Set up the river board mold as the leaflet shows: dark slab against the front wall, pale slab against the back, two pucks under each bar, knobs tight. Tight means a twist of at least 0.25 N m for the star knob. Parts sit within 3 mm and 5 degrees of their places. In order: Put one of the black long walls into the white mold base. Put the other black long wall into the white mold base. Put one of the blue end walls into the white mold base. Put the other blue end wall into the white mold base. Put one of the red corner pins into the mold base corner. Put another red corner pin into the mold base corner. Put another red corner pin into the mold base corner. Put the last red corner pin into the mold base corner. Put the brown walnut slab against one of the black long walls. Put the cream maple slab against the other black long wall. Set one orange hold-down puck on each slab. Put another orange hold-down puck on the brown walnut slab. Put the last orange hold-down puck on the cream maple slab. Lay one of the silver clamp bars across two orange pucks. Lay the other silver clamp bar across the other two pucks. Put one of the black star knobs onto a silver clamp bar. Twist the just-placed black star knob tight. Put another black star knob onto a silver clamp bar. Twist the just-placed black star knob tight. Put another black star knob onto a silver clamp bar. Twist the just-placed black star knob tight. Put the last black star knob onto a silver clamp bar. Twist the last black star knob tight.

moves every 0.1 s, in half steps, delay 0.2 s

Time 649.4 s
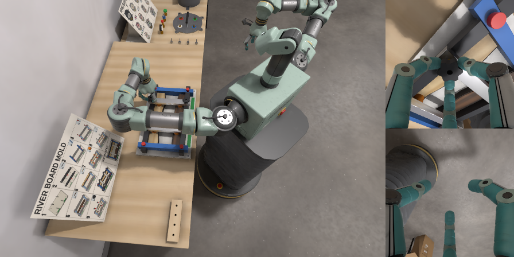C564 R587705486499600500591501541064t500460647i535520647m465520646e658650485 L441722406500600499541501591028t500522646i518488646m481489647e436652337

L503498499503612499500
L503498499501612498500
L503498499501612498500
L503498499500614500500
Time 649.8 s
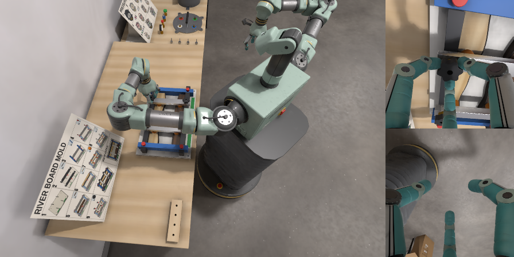C564 R587705486499600500591501541064t500460647i535520647m465520646e658650485 L441722406499600500588501548028t500522646i518488646m481489647e437650337

L503498499500614500500
L503498499502614501500i482513489m521513488
L503498499500612500500
L503498499500612500500
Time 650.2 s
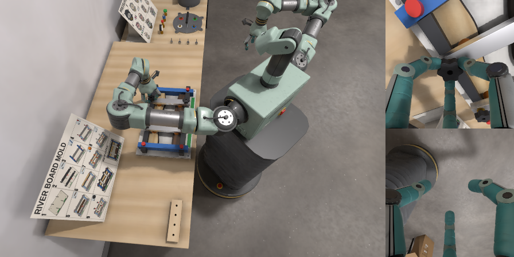C564 R587705486499600500591501541064t500460647i535520647m465520646e658650485 L441722406500600500599500486028t500522646i518488646m481489647e437648338

L503498499500594500500
L503498499501560498500
hold
hold
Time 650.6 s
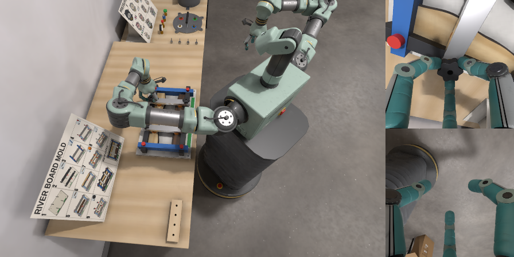C564 R587705486499600500591501541064t500460647i535520647m465520646e658650485 L441722406500600500572500430028t500522646i518489646m481489647e437646338

hold
hold
Lt500492497i491507496m511506495
L502496496500492500500t500499500i499500500m501500500
L502496496500454500500t500501500i501499500m499499500
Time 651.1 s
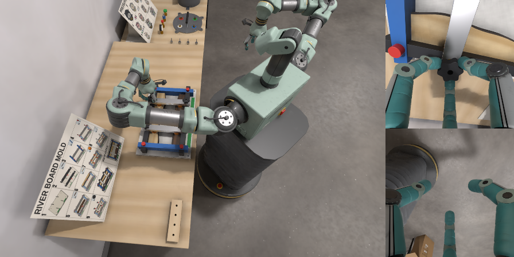C564 R587705486499600500591501541064t500460647i535520647m465520646e658650485 L441722406500600500563500422028t500523647i518489646m481489647e437646338

L502498496500410500500t500502500i502499500m498499500
L502498496500376500500t500504499i503498499m497499499
L499498497500362500500t500508500i507496500m493497500
L499498497500360500500t500508500i509495500m491496499
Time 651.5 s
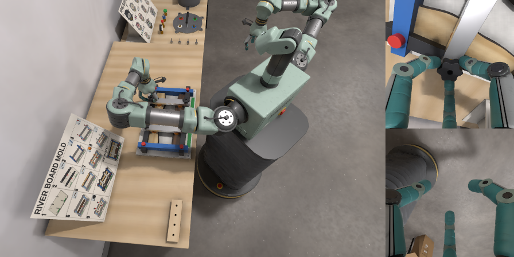C564 R587705486499600500591501541064t500460647i535520647m465520646e658650485 L441722406500600500583500444034t500525647i521487646m478487647e437646338

L501498498502358501500t500505500
L501498498502358501500i503499501m498499500
L502498496500358500500i500501500
L499498497500360500500i499501500
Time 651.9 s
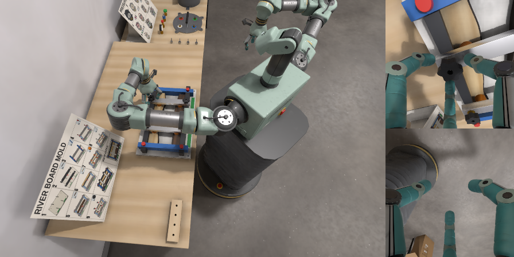C564 R587705486499600500591501541064t500460647i535520647m465520646e658650485 L441722406500600500598500520052t500533647i529483646m470483646e437650337

L501498498500360500500m501500500
L500498500500360500500
L501498498500358500500
L501496498500358500500
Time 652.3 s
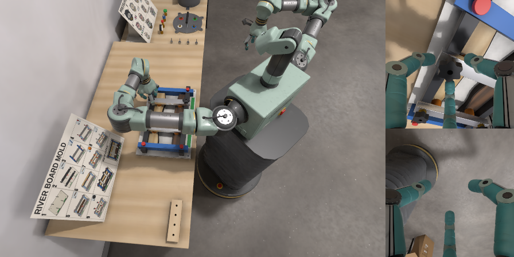C564 R587705486499600500591501541064t500460647i535520647m465520646e658650485 L441722407500600500554500584051t500533647i529483647m471483647e436653336

L502498496500358500500
L501496498500360500500
L502498496500360500500e499514502
L501496498500360500500
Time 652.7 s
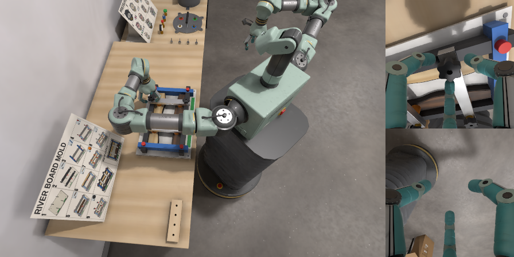C564 R587705486499600500591501541064t500460647i535520647m465520646e658650485 L440722406500600500476500597051t500533647i529483647m471483647e436656336

L501498498500358500500
L501498498500358500500
L501498498500358500500
L501496498500360500500
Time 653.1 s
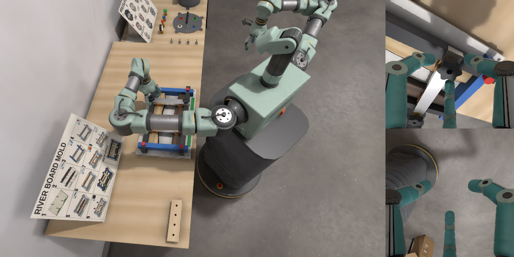C564 R587705486499600500591501541064t500460647i535520647m465520646e658650485 L440722406500600500419500558051t500533647i529483647m471483647e436659336

L503498499500360500500
L503498499500360500500
L503500499500358500500
L501498498500358500500
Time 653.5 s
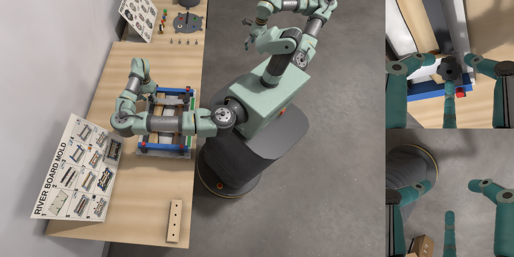C564 R587705486499600500591501541064t500460647i535520647m465520646e658650485 L440722406500600500404500472051t500533647i529483647m471483647e436663336

L501498498500366500500
L500498500500404500500
L500498500500448500500
hold
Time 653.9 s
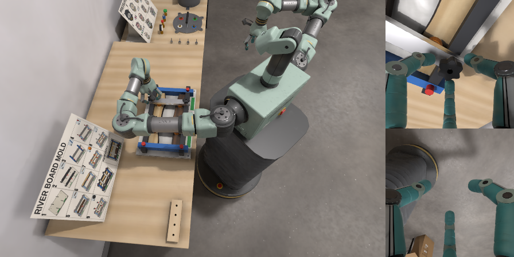C564 R587705486499600500591501541064t500460647i535520647m465520646e658650485 L441722406500600500453500412051t500533647i529483647m471483647e436667336

hold
hold
Lt500496500i497502500m504502500
Lt500495500i496502500m505503500
Lt500495500i496502500
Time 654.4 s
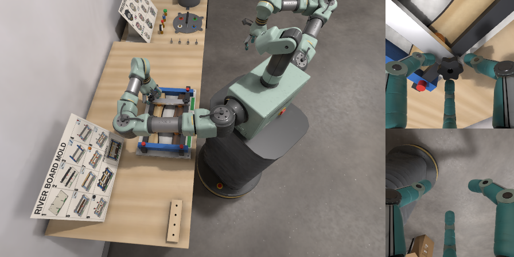C564 R587705486499600500591501541064t500460647i535520647m465520646e658650485 L440722406500600500466500406051t500533647i529483647m471483647e436668336

Lt500495500i496502500m505503500
Lt500495500i496502500m505503500
Lt500495500i496502500m505503500
Lt500499500i496503500m505503500
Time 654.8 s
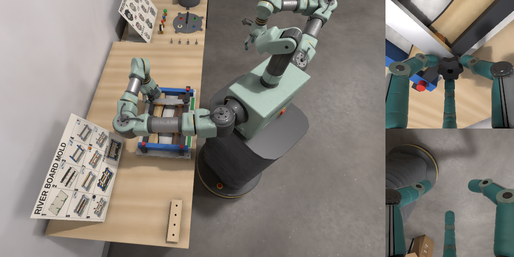C564 R587705486499600500591501541064t500460647i535520647m465520646e658650485 L440722406500600500465500406039t500527647i524486646m476486647e436668336

Lt500501500i496503500m505503500
Lt500498499i499501499m501501499
Lt500491497i492504496m508505496
Lt500485494i485508492m516509491
Lt500482492i480511489m520511488
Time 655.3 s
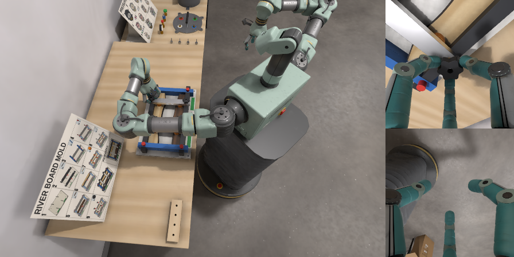C564 R587705486499600500591501541064t500460647i535520647m465520646e658650485 L440722407500600500465500406031t500525647i521488647m481489647e436668336

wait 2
L503496499500518500500
L503496499500552500500
L503498499500586500500
L501498498500606500500
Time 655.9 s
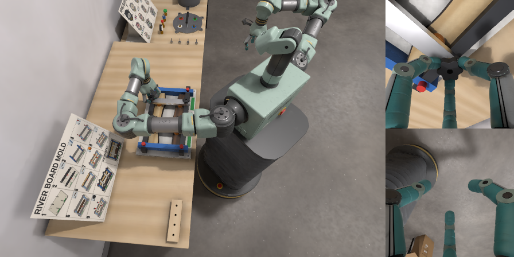C564 R587705486499600500591501541064t500460647i535520647m465520646e658650485 L440722406500600500461500408028t500523646i519488646m482490646e436668336

L501498498500612500500
L501498498500612500500i482512490
L501498498500612500500
L501498498500612500500
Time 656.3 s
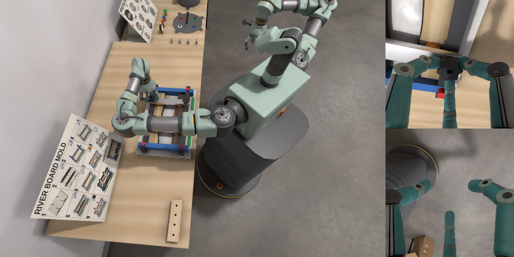C564 R587705486499600500591501541064t500460647i535520647m465520646e658650485 L440722406500600500417500444028t500523646i519488646m482490646e436666336

L501498498500614500500
L499498497500614500500
L499498497500614500500
L499498497500612500500
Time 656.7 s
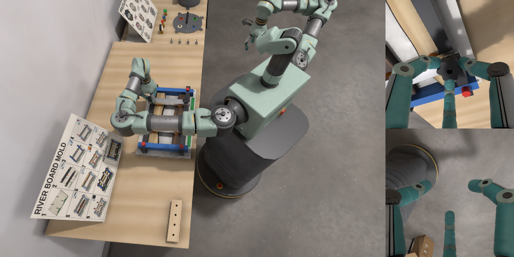C564 R587705486499600500591501541064t500460647i535520647m465520646e658650485 L441722407500600499400500505028t500523646i519488646m482489646e436663336

L498500499500612500500
L498500499500612500500
L498500499501612498500
L498498499501612498500
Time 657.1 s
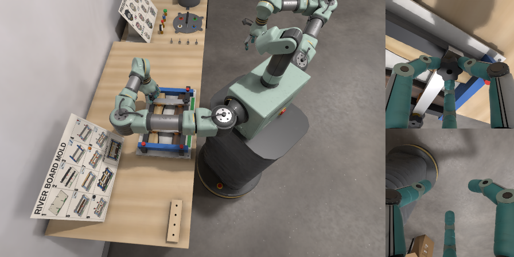C564 R587705486499600500591501541064t500460647i535520647m465520646e658650485 L441722407500600499423501564028t500522646i519488646m482489646e436660336

L498498499500612500500
L500498500502614501500
L500498500502614501500
L500498500502614501500
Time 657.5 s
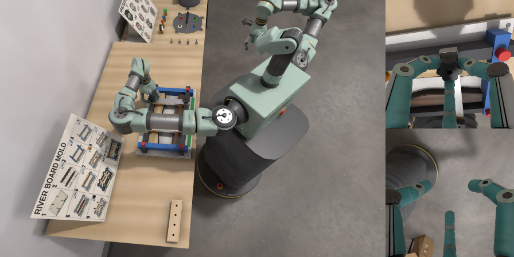C564 R587705486499600500591501541064t500460647i535520647m465520646e658650485 L441722406500600499477501597028t500522646i519487646m482489646e436657336

L500498500500612500500t500485494i483514490m520512489
L500498500500612500500
L499498502500612500500
L499498502500612500500
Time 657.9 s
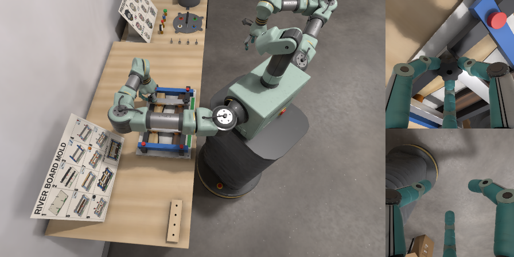C564 R587705486499600500591501541064t500460647i535520647m465520646e657650485 L441723406499600500533501594028t500522646i519487646m482489646e436654337

L499498502502614501500
L500498500502614501500
L502498501500614500500
L501498503500612500500
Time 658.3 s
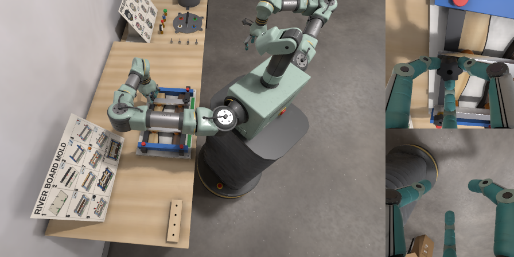C564 R587705486499600500591501541064t500460647i535520647m465520646e657650485 L441722406499600500587501549028t500522646i519488646m481489646e436652337

L501498503500612500500
L502498501501612498500
L502498501500614500500
L502498501500614500500
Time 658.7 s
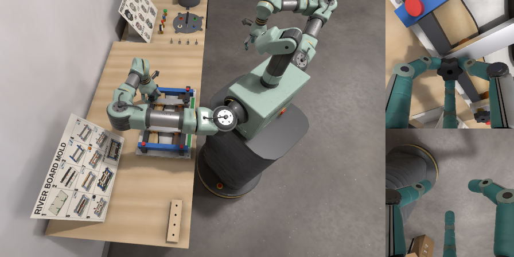C564 R587705486499600500591501541064t500460647i535520647m465520646e657650485 L441723406500600500599500487028t500523646i518488646m481490646e437650337

L502498501500608500500
L502498501500578500500
hold
hold
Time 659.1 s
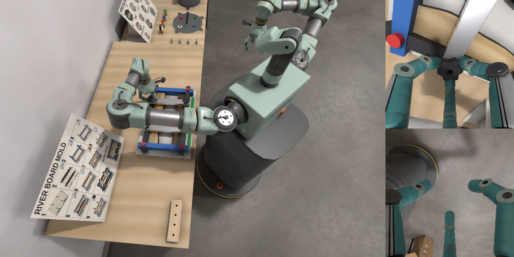C564 R587705486499600500591501541064t500460647i535520647m465520646e658650485 L441723406500600500572500431028t500523646i519488646m481490646e437648338

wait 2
Lt500488495i488510493m516508492
Lt500496498i496504498m506503498
L501498498t500501500i501500500m499500500
Lt500502500i502499500m498499500
Lt500502500i503498500m497498500
Lt500503500i503498500m497498500
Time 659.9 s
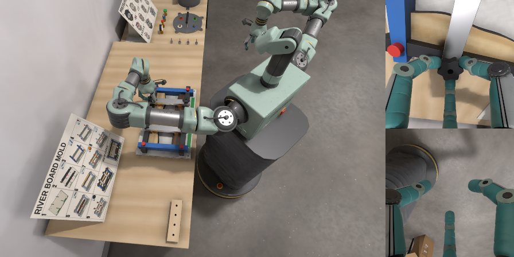C564 R587705486499600500591501541064t500460647i535520647m465520646e658650485 L440722406500600500564500423031t500525647i520488646m480490647e437647338

Lt500508500i506496501m493495500
Lt500506500i506497501
hold
hold
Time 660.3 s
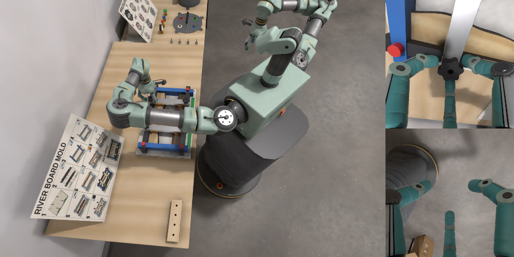C564 R587705486499600500591501541064t500460647i535520647m465520646e658650485 L440723406500600500564500423043t500531647i525485646m475486646e437647338

L501498498500492500500m499499500
L501498498500454500500
L501498498502410501500
L501498498502374501500
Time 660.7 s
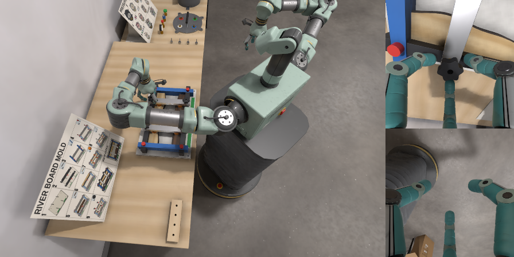C564 R587705486499600500591501541064t500460647i535520647m465520646e658650485 L440723406500600500565500424049t500533647i528484647m472484646e437647338

L501498498502360501500
L503496499500356500500
L503498499500354500500
L503496499500354500500
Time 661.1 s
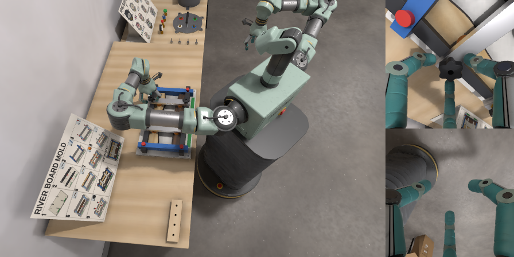C564 R587705486499600500591501541064t500460647i535520647m465520646e658650485 L441723407500600500598501483049t500533647i528484647m472484646e437649337

L504498497500354500500
L502498496500354500500
L502498496500354500500
L500498496502356501500
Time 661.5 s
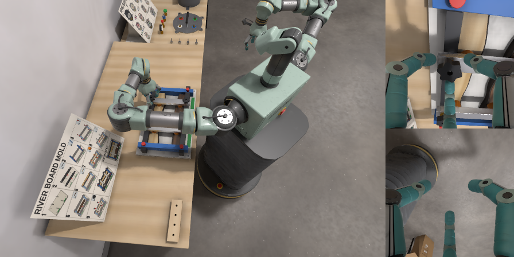C564 R587705486499600500591501541064t500460647i535520647m465520646e658650485 L441722407500600500579500561049t500533647i528484647m472484646e436653337

L500498496500356500500
L501498498500356500500
L501498498500354500500
L501498498500354500500
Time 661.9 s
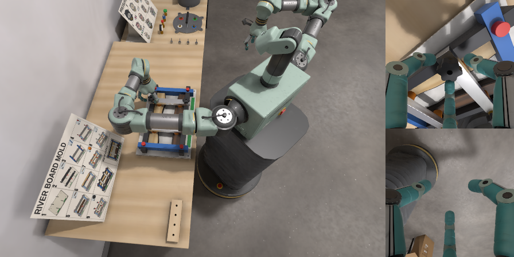C564 R587705486499600500591501541064t500460647i535520647m465520646e658650485 L441723406500600500508500600049t500533647i528484647m472484646e436656336

L501498498500354500500
L502498496500354500500
L501498498499356502500e500516504
L501498498499356502500
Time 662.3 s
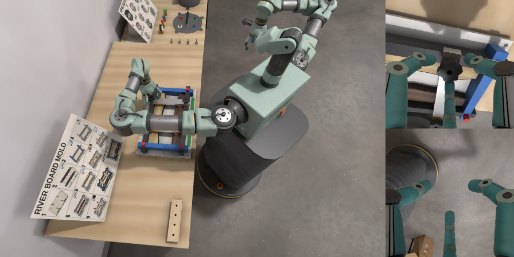C564 R587705486499600500591501541064t500460647i535520647m465520646e658650485 L440723407500600500432500573049t500533647i528484647m472484647e436660336

L501498498500356500500
L501498498500354500500
L501498498500354500500
L501496498500354500500
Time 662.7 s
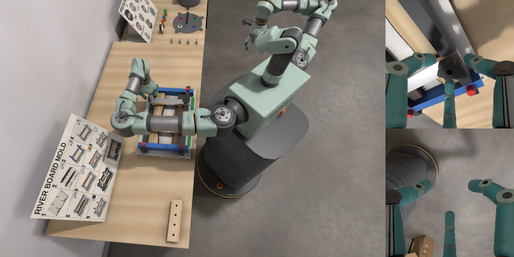C564 R587705486499600500591501541064t500460647i535520647m465520646e658650485 L440723406500600500400500500049t500533647i528484647m472484646e436663336

L501498498500354500500
L501498498500354500500
L501498498500356500500
L501498498500356500500
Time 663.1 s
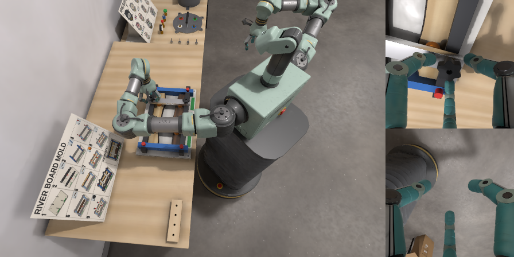C564 R587705486499600500591501541064t500460647i535520647m465520646e658650485 L440722406501600500433500425049t500533647i528484647m472484646e436668336

L501498498500358500500
L501498498500376500500
L501498498500396500500
L501498498500412500500e509552514
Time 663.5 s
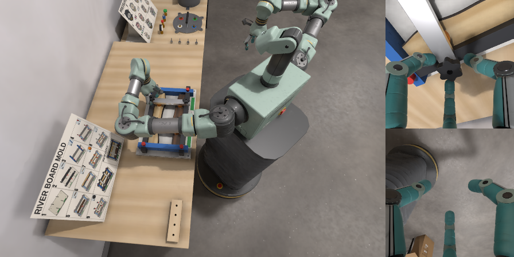C564 R587705486499600500591501541064t500460647i535520647m465520646e658650485 L441723406501600500509500400049t500533647i528484647m472484646e436673336

L501498498500428500500e511568517
L502498496500454500500
hold
hold
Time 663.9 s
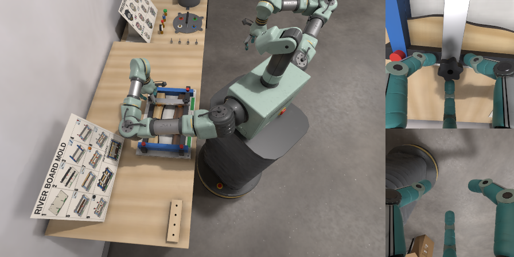C564 R587705486499600500591501541064t500460647i535520647m465520646e658650485 L441722406501600500552500415049t500533647i528484647m472484647e438680338

L501498498
hold
hold
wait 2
L501500498
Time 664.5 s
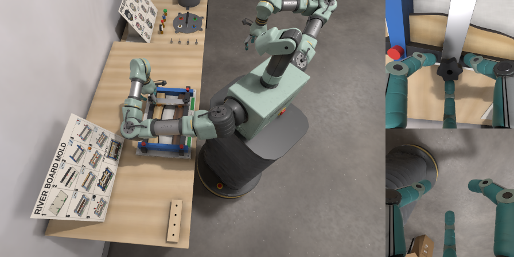C564 R587705486499600500591501541064t500460647i535520647m465520646e658650485 L441723406500600500560500420049t500533647i528484647m472484647e438683339

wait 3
Lt500496500i497502500m503502500
Lt500495500i495503500m504502500
Lt500495500m504502500
Lt500495500i495503500m504502500
